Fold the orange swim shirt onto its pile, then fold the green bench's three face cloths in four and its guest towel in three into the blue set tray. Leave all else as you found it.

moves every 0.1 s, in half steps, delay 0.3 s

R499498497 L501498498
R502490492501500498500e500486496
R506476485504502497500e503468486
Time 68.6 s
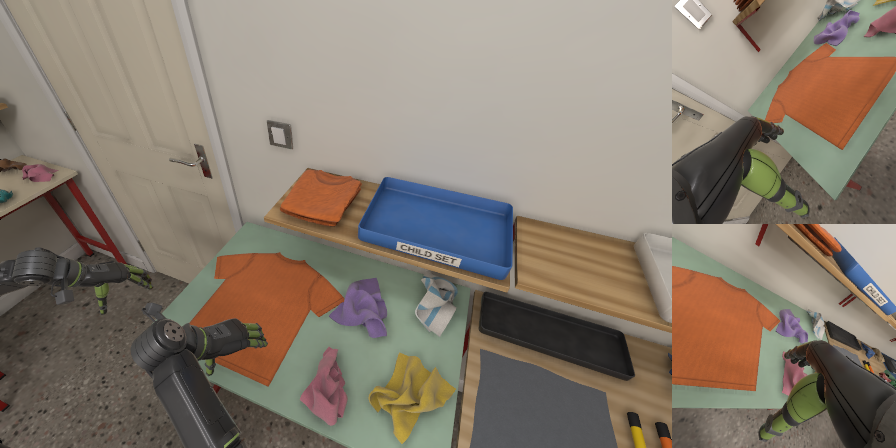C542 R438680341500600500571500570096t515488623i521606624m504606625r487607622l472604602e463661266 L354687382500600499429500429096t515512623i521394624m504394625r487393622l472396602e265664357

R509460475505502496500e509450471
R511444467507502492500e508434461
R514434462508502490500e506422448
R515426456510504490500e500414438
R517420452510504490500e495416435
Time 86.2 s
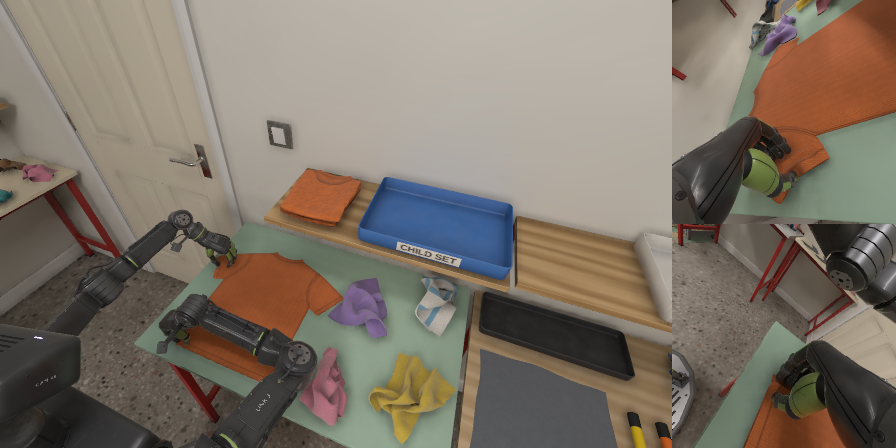C542 R380730376500600501407500538012t515531625i521557626m504558626r488558622l472559609e472693339 L393729450500600500400500504022t514473625i521437626m504437625r488437622l472435609e331688391

Rt500507499i500494499m500494499r500494500l500494500 Lt501493500i500506500m500505500r500505500l500506500
Rt501507499i500493498m500494499r500494500l500495500 Lt501493500i500506500m500506500r500506500l500506500
Rt501504500i500496499m500497500 Lt500493499i500507499m500506499r500506500l500506500
Rt501508498i500496499m500498499 Lt500492499i500507499m500506499r500506500l501506500
Rt501513496i499493497m500497498 Lt500492499i500506499m500506500r500506500l501506500
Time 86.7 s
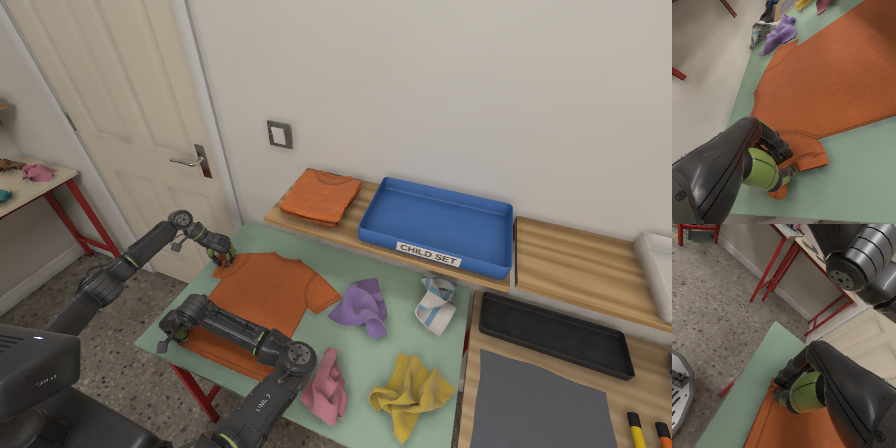C542 R380729376500600501407500538001t514535625i521551626m504551626r487550622l472550610e472693339 L393729450500600500400500504008t515466625i521444626m504444626r488444622l472443609e331688391

Rt501515496i499492497m500496498 Lt500498499i500506499r500505500
Ri499492497 Lm500506499l500503500
Rt502514496 Lt501490497m500502498
Lt501484496i499505498m500502498
Lt501482495i499506498
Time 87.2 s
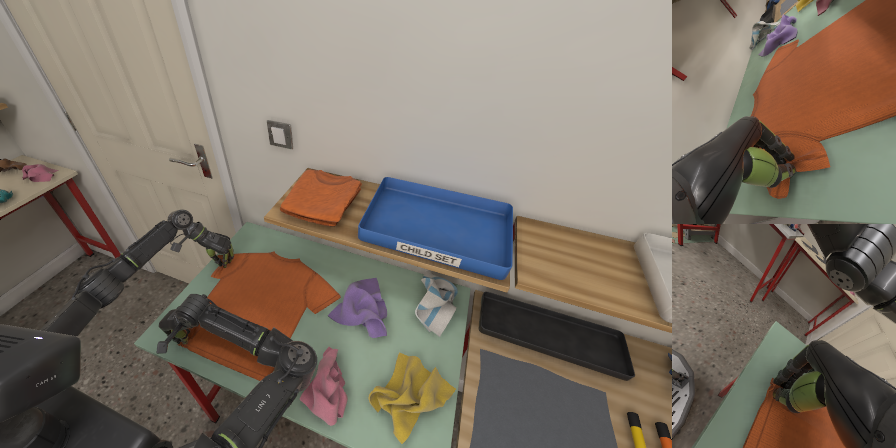C542 R380729376500600501407499538000t514536625i522551626m503551626r487547622l472549610e472693339 L393729450501600500400501504000t515466625i521451625m504451626r487453622l472451610e331688391

hold
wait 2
R501500498t502517494i498490496m501494497 L501496498t502481494i499509497m501504498
R502496497498500499500t503527489i498484494m501491496 L501488498t503471488i498514494m501507496
R502492497t505535483i497480490m501489494 L505474496502500501500t504463482i498519491m501509495
R505486496t505535483i500479490 L510462494502502501500
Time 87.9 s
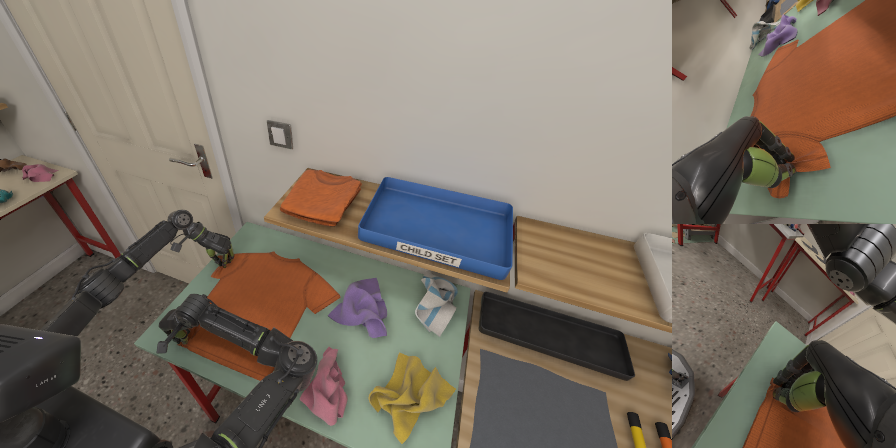C542 R380729376500600500407500538000t515536625i521551626m503551626r487547622l472549610e472693339 L393729450500600500400500504000t515464625i521449626m504449626r487453622l472451610e331688391

R508480493t506536483 L519456490503504499500i500520491
R511478492i498479490 L526458487503504499500
R513480493 L531460485504506500500m501510495
R514484492500498500500 L536464485504506500500
R515486490 L538470485504506500500
